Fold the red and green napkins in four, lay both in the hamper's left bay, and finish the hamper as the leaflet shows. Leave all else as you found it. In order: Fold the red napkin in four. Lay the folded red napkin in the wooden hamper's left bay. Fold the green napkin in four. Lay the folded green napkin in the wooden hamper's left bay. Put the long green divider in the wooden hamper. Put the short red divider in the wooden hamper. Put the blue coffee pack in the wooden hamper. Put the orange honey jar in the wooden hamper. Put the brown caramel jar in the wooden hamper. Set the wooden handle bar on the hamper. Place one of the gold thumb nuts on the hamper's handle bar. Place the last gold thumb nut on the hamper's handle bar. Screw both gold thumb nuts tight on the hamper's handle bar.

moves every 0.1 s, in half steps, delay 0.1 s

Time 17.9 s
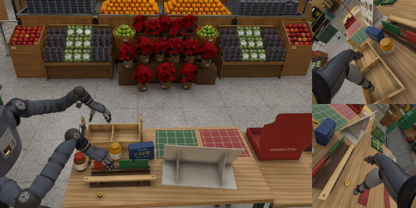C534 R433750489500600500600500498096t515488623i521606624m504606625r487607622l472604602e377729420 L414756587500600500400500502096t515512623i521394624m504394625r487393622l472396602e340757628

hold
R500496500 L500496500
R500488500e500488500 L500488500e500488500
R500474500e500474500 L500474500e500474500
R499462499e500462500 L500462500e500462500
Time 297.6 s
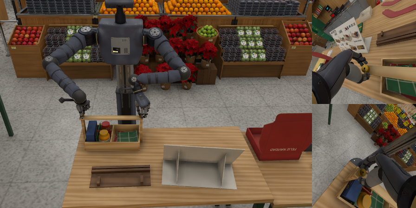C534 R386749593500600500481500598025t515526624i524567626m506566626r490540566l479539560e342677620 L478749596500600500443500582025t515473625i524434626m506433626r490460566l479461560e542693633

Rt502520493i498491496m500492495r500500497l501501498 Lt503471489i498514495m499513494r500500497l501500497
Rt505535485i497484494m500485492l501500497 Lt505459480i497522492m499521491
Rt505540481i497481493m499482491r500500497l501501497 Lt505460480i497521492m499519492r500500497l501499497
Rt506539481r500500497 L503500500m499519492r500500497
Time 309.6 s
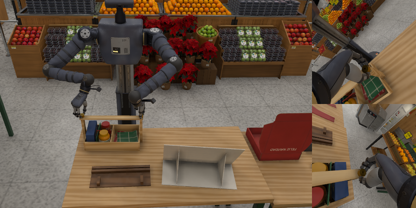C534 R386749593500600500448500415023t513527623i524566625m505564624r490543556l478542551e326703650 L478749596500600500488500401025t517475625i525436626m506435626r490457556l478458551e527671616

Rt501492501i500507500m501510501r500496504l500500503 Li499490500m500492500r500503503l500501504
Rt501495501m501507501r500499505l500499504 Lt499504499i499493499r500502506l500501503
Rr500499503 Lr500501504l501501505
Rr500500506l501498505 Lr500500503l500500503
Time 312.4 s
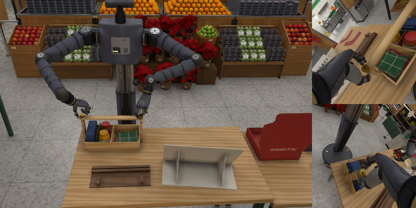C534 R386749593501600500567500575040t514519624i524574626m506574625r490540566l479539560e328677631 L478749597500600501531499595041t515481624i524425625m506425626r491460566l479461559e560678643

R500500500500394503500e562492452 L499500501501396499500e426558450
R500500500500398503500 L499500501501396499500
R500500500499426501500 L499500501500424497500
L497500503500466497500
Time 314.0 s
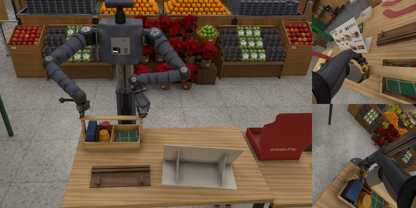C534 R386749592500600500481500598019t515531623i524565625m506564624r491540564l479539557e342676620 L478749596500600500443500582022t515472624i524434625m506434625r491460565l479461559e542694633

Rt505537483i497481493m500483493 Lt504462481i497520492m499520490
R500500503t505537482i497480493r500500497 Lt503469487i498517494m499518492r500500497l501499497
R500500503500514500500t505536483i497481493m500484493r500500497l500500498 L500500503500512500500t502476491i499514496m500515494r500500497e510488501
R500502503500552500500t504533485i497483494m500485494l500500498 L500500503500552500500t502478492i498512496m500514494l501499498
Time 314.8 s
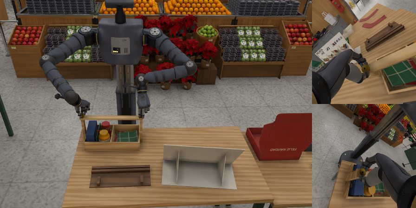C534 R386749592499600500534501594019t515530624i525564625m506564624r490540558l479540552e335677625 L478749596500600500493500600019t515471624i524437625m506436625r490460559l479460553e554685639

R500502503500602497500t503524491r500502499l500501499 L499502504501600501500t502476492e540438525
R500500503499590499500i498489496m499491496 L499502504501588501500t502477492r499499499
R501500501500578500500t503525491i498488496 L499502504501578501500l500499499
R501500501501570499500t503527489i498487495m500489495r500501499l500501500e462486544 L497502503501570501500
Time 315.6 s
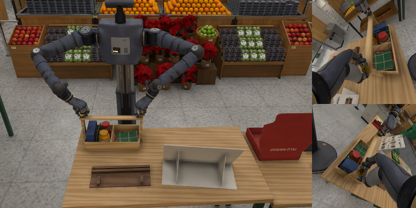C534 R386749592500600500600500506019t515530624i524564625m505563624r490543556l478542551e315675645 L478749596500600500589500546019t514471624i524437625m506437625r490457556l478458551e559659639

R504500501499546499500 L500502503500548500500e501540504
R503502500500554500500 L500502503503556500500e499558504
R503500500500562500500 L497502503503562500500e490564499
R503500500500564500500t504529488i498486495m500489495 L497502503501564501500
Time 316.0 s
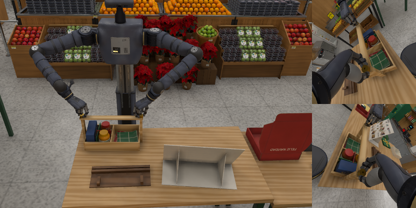C534 R386749593500600500596500471019t515530624i523564625m505563624r490543556l478542551e312672650 L478749596501600499599499513019t516471624i524437625m506437625r490457556l478458551e559665638

R504500501500562500500e489512526 L499500504501564501500
R504500501500562500500e493536530 L497502503501566499500
R503500500500564500500e497546528 L497502503501566499500
R504500501499574501500e507562524 L499500504500576500500t501477492i498510497m500510496
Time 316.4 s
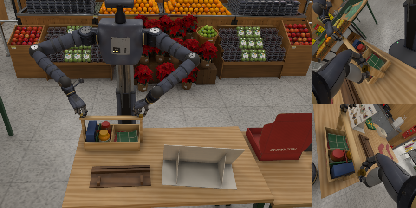C534 R386749593500600501573501431019t514530624i523564625m505563624r490543556l478542551e309674656 L478749596500600500594500467019t516471624i524437625m506438625r490457556l478458551e554672634

R503500500499586501500 L500500503500588500500
R503500500497598500500 L499500501501596499500e428500445
R501500499499604501500 L499502501501602499500
R501500499499606501500 L499500501500606497500
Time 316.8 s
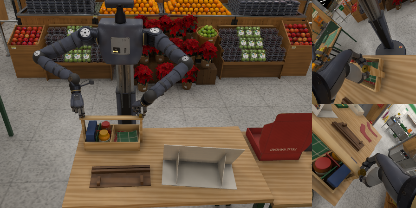C534 R386749593500600501520501402019t514530624i523564625m505564624r490543556l478542551e312686658 L478749596499600499558500419019t516472624i523437625m506438625r490457556l478458551e542673624

R501500499499606501500 L499500501500606497500e423484458
R501500499499578501500 L499500501500580497500
R500500500500538503500 L499500501500538497500t499478492i499510497m500509496
R500498500
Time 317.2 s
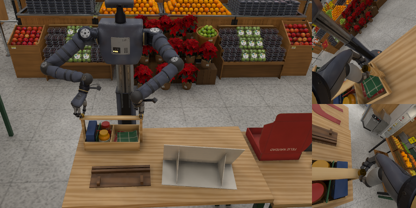C534 R386749593501600500452500412019t513530624i523564625m505564624r490543556l478542551e324700650 L478749596499600500492500400019t517471624i523437625m506438625r490457556l478458551e528671616

L499500501501502499500
hold
Rt505528489 Lt499479493i498509497
Rt502514496i499493498m500494498 Lt499490498i499504499m500504499
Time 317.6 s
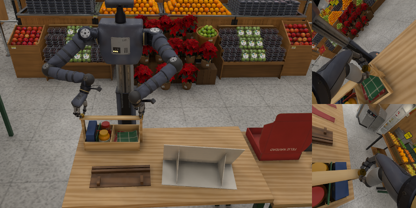C534 R386749593500600500448500415019t514530624i523564625m505564624r490543556l478542551e326702649 L478749596499600500487500401019t516471624i524437625m506438625r490457556l478458551e527671616

Rt500499500i500501500m500501500 Lt500501500i500499500m500499500
Rt500498500i500502500m500502500 Lt500502500i500498500m500498500
Rt500498500i500503500m500503500 Lt500502500i500497500m500497500
Rt500497500i500503500m500504500 Lt500503500i500496500m500496500
Rt501491500i500508500m500508500r500499502l500499502 Lt499508500i500492500m500490500r500501502l500501502
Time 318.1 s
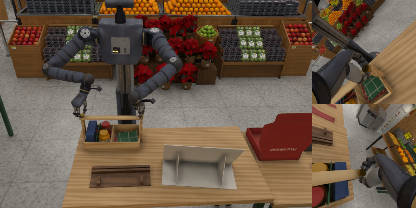C534 R386749593500600500448500415025t514527624i523567625m505566624r490543556l478542551e326702649 L478749596500600500487500401025t517475624i524434625m506435625r490457556l478458551e527671616

Ri500506500m501506500r500499504l500499503 Lr500501504l500501503
Rt501494500m501505500r500497505l501498506 Lt499504500i500494500r500503505l501503504
Rm501502501r500499506l500499504 Lm501498500r500501506l501502505
Rl500500503 Lr500500504l500500503
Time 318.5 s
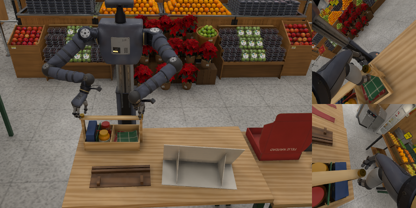C534 R386748593500600500448500415039t515519624i524573625m506574624r490540560l478540555e326702649 L478749596500600500487500401040t516481624i524426625m506426625r490459560l479460554e527671616

R500498500500472500500i500501501r500500504l500500502 L500498500500474500500r500499504l500500503e513498504
R500498500500432500500 L500500500499432499500r500500502
R499498501500404500500r500500502 L501500501499404499500r500500502l501501502e564506532
R501500504501394499500l500500501 L503500503499396501500r500501501
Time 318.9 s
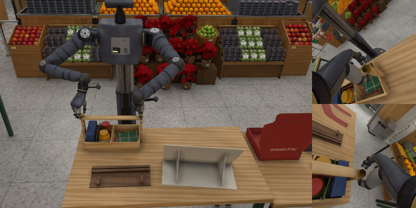C534 R386749593499600500477500403041t515519624i524575626m506574625r490540565l478540558e321697652 L477749596501600500519500402040t516481624i524426625m507426625r490459565l478461558e530672618

R501498504500396497500 L503498503499396501500r500501501l500500501e579496548
R501500501500400497500e463428517 L503500503500400503500
R500498500500410497500e479428496 L501498499500408503500
R497498497499424499500l501499501e487434485 L501500499501422501500
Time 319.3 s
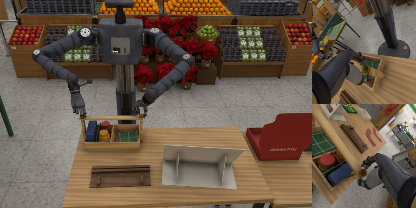C534 R386749593499600501556501417041t515519624i524575626m506574625r490541566l478540559e310679658 L478749596500600500585499447040t516481624i524426625m507426625r490460566l478461559e549671630

R499500499499434499500e497446475 L500502500500434500500
R499500499500438497500 L499500501499438501500
R499498499501438499500 L499500501499438501500
R499500499500438500500 L500500500499438501500e524476524
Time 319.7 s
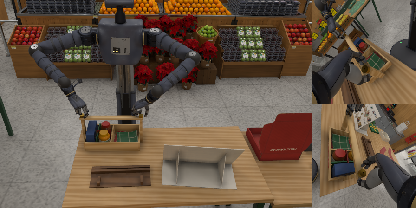C534 R386749593500600500585500447041t515519624i524574626m506574625r490540566l479539560e310672654 L478749596500600500599500487040t516481624i524426625m507426625r490460566l478461559e555669635

R500500500500436500500 L501500501500438500500
R501500499500440497500 L501500501500440500500
R501500499500444497500 L499500501500444500500
R500498500500448500500 L499498501500448500500e511502514
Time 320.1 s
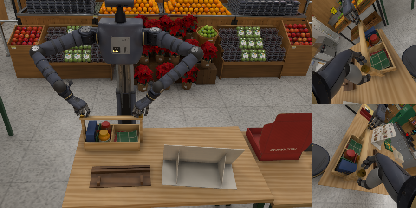C534 R386749593500600500599500489041t515519624i524574626m506574625r490540566l479539560e313673649 L478749596501600500595499531040t516481624i524426625m507426625r490460566l478461559e559663639

R501500501500448500500 L499500501500450500500
R500498500500444500500e527506462 L500502500500444500500
R500500500499436501500 L501500499500434500500
R500500500499430501500 L501500499500428500500
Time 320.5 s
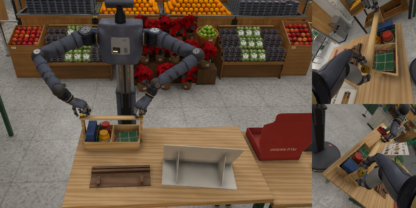C534 R386748593501600500596500529041t515519624i524574626m506574625r490540566l479539560e317675642 L477749597501600501576499565040t516481624i524426625m507426625r490460566l478461559e562667643

R500502500501418501500 L500500497497418500500
R499500499501406501500e560504436 L499500499497404500500e470558485
R500500497500398500500 L500500497499396499500
R500500497499396501500 L499498496499394499500
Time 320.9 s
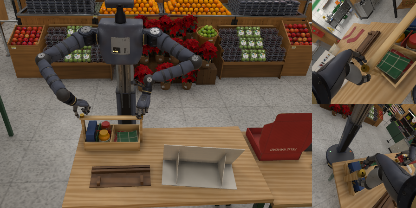C534 R386748593501600500559500581041t515519624i524574626m506574625r490540566l479539560e328677631 L478749597500600500521500598040t516481624i524426625m507426625r490460566l478461559e560679644

R500502500500394503500e563492450 L499500499500394500500e425560451
R500500500500396503500 L499500501501396499500
R501500499499426501500 L497500503500426497500
R500500500499468501500 L497502503501468496500
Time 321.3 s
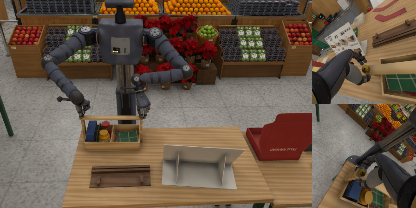C534 R387748593501600500488500599041t515519624i524574626m506574625r490540566l479539560e340676621 L477749596499600500449500586040t516481624i524426625m507426625r490460566l478461559e546692635

hold
L500500503501500499500
Rt500501501i500497500m500498500 Lt499499500i500501500m500501500
Rt500509501i500488500m500490500 L500500500t499490500i500510500m500510500
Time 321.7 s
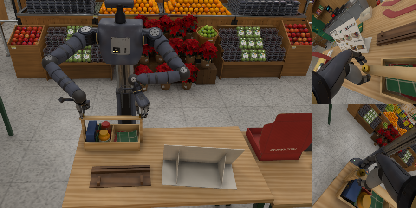C534 R386748593500600500482500598041t515519624i524574626m506574625r490540566l479539560e342676619 L477749596500600500443500582040t516481624i524426625m507426625r490460566l478461559e542694633

Rt500511500i500488499m500488500 Lt500488500i500511500m500512500
R497502500t500511500i500493499m500493500 Lt500491500i500508500m500508500
R499504501t500505500m500495500 Lt501489497i499504499m499505498r500500499l501500499
R500502500500530500500t501502499i500497499m500498499 L499502501500530500500t503475490i498510496m499511494r500500497l501499498
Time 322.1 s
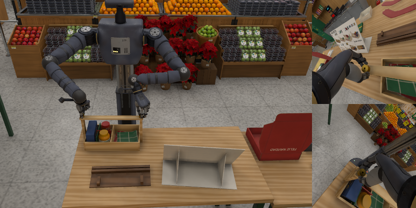C534 R386749593500600500482500598023t514527625i524565626m506565626r490540566l479539560e342676619 L478749596500600500443500582023t515472625i524434625m507434626r490460566l478461559e542694633

R500502500500572500500t502517494i499489497m500491496r500500498l500500498e469504520 L500502500500572500500t505463482i497518493m499518490l501500497e558454524
R497502500500598500500t504530488i497483495m500486493r500500497 L500498500500598500500t504464482i497518493m499519491r500500497
R499500501500604500500t504532487i497483495m499485493l501500497 L500498500501604501500t504462481i497520493m499520491r500500497l500500498
R500498500500604497500i497483494m499484493r500500497e435502554 L499498499500606503500r500500497l500500498e564440546
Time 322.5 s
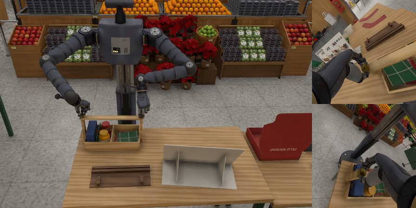C534 R386749593499600500534500594019t514529624i524563625m506563625r490540564l479539558e336677623 L478749597501600501493500600018t516469623i523435624m505435624r490460563l479461556e551687638

R500498500500604497500i498484495m499486494r500500497l501501497 L499498499499606501500t503464483r500500497l501499498
R500498500499596499500t505528489i497485495m500487495 L499500501499596501500t502465483i498518493m502517492r500500497l501499498
R500498500499584499500t505525491i497487496m500489496r500500497l500500498e448490555 L499500501501582501500t502468485i498516494m502515493l500499498
R500498500499574499500t504521493i497489496m500491496l500500498 L499500501501574501500t501472488i498514495m502514494r500499498l500500498e498440482
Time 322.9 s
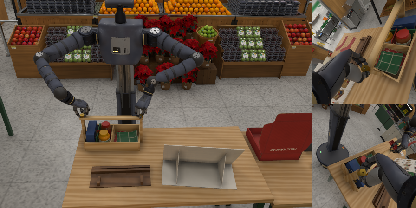C534 R386749592499600500588501548018t514529624i524563626m506563625r491540561l479540555e323677635 L478749597501600500561499579018t516469623i523436625m504436624r490460559l479460554e562675645

R499498501499564499500t503518495i498490497m500492497r499501497l500500498 L496500501500564503500t501474490i498513496m501513495r500499498l500499498e487430468
R499498501499554499500t503515495i498491497m500494497l500501498 L496500501500554503500t501475490i498512496
R500498500500548500500t502514496i499492498m500494498 L497500500500548500500t502475491i499511497m500512496r499499499l500499499
R500498500500546500500t502514496i499493498m500495498r500501498l500501499 L497500500500546500500t503476491i499509497e487494485
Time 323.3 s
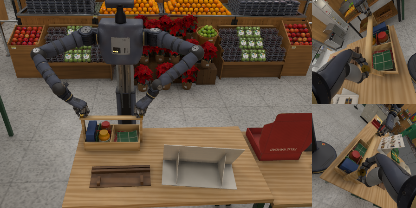C534 R386749592500600500600500504020t515528624i524563626m506563625r490541558l479540552e315674645 L478749597500600500589500545019t514470624i523437625m506436625r490459557l479459552e560661640

R500498500499548499500t503517495i499491497m500494497l500501499 L497500500500550500500m500511496r499499499e497536500
R499500501500554500500i498491497m500493497r500501499 L497500500500556500500t502476492r500498499e499556504
R499500501500560500500t503518495r500502499 L496500501500562500500t501477492m501510496e492564500
R499498501500562500500t503519494i498490497m500492497 L497498503501566501500t501476491
